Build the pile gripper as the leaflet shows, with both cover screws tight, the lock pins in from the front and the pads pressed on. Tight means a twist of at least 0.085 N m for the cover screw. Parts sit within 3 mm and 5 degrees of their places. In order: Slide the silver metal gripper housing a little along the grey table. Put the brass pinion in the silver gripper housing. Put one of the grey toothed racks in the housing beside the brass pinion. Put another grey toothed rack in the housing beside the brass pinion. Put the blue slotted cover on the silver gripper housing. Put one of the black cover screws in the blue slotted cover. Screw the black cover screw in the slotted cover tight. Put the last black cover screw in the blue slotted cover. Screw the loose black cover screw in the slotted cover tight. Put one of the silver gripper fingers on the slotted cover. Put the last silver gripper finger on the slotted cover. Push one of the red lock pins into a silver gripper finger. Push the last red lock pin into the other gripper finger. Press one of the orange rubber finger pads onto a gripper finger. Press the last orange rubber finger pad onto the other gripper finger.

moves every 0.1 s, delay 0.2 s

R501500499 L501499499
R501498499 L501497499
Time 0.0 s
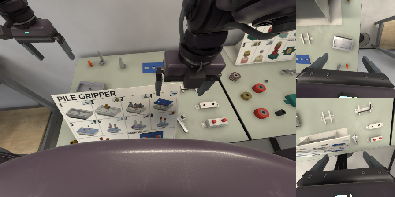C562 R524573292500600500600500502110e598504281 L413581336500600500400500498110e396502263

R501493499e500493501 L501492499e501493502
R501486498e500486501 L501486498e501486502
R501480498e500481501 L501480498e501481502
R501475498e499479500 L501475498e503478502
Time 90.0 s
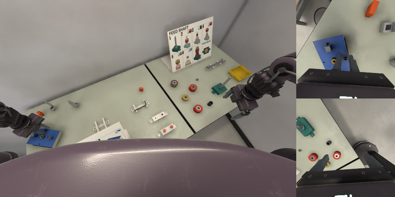C562 R606638311500600500501500400110e633550245 L351673289500600500523500597022e371553237

L500499499500449500500
L500499499500449500500
L500499499500449500500
L500498499500449500500
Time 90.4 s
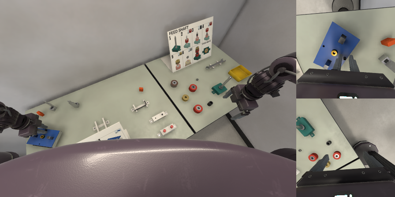C562 R606638311500600500501500400110e633550245 L350673289500600500448500586022e371553237

L500499499500449500500
L500500499500449500500
L501499499500449500500
L501499499500449500500
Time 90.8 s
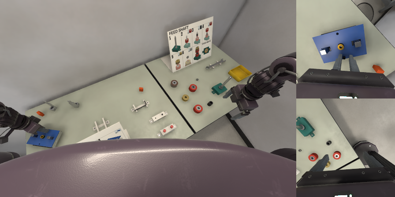C562 R606638311500600500501500400110e633550245 L350673289500600500401500515022e371553237

L501499499500449500500
L501500499500449500500
L500500499500449500500
L500499500500449500500
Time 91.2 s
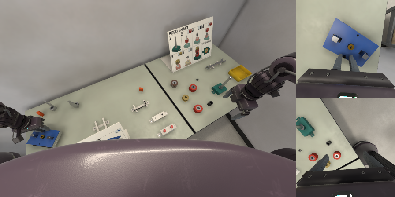C562 R606638311500600500501500400110e633550245 L350673288500600500413500450022e371553237

L501499500500449500500
L501499499500453500478
L501499498500471500500
L501499498500489500500
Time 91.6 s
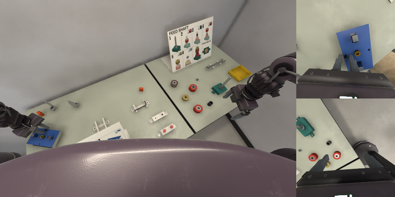C562 R606638311500600500501500400110e633550245 L350673289500600500471500404022e371553237

hold
hold
hold
L500500499500504500500
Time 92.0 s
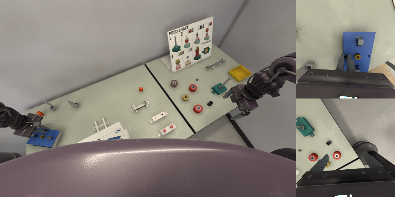C562 R606638311500600500501500400110e633550245 L351673288500600500481500402009e371553237

L500500499500522500500
L501500499500541500500
L500500499500550500500
L500500498500551500500
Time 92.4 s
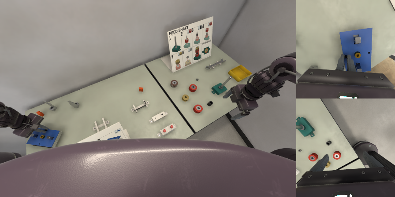C562 R606638311500600500501500400110e633550245 L350673289500600500450500413009e371553237

L500500497500551500500
L499500497500551500500
L499500497500551501500
L498500497500551501500
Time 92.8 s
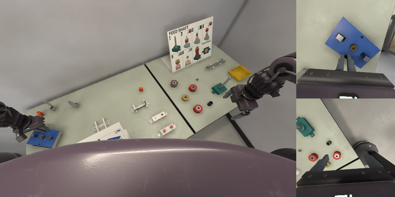C562 R606638311500600500501500400110e633550245 L351673289501600500404501473009e371553237

L498500497500550500500
L498500497500550500500
L499500498500551501500
L498500498500551501500
